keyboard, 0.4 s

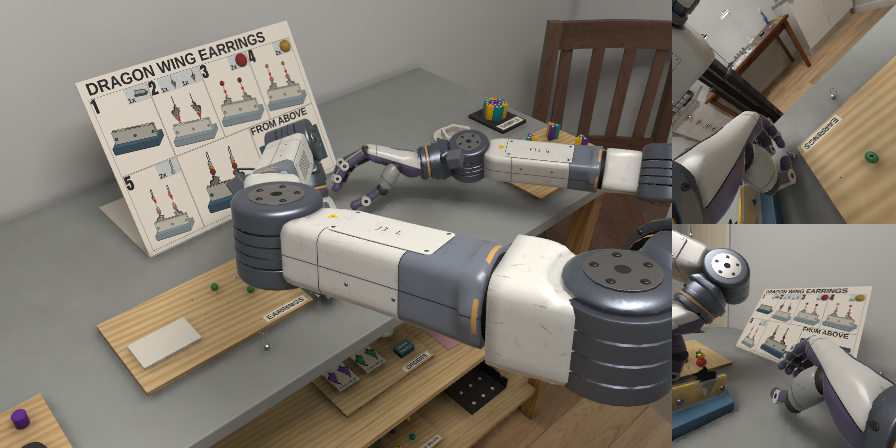R 22 660 963, -70 64 -32, -71 -56 43, 30, tips 15 25 124, 21 69 125, 4 69 125, -12 70 122, -27 72 109. L -20 695 754, 4 100 -7, -47 8 88, 5, tips 17 -32 107, 18 -62 108, 7 -43 74, -10 -40 66, -22 -39 59. Base. Camera 715, 0 60 80, 100 0 0

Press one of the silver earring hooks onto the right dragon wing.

L> a1 f20 s2 x5 thumb 0 -3 0 index 2 8 0
